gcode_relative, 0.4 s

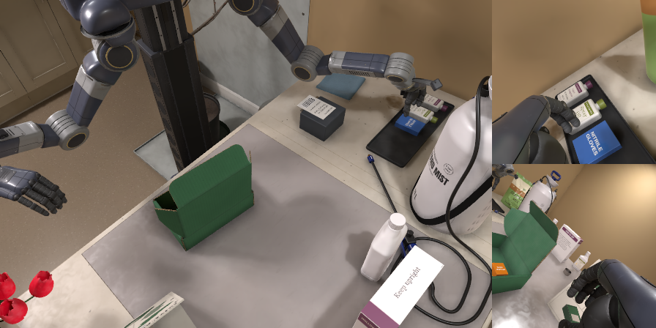R 274 -522 1000, 37 29 -88, 69 55 47, 31, tips 15 24 125, 21 70 126, 4 69 125, -13 70 121, -28 72 109. L 516 542 855, 12 2 -99, 18 -98 0, 51, tips 15 -14 124, 24 -79 125, 6 -79 125, -10 -40 66, -21 -39 59. Base. Camera 981 -417 1719, -55 34 -76, 59 81 -6

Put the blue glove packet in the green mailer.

T1 G91 G1 X0.0 Y0.0 Z0.0 A0.0 B0.0 C0.0 S30.8
T2 G91 G1 X1.0 Y4.0 Z-14.6 A1.0 B0.5 C0.5 S52.4
T2 M100 (thumb) 0.0 1.0 0.0
T2 M100 (index) 0.1 -2.5 0.0
T2 M100 (middle) 0.0 -2.0 0.0
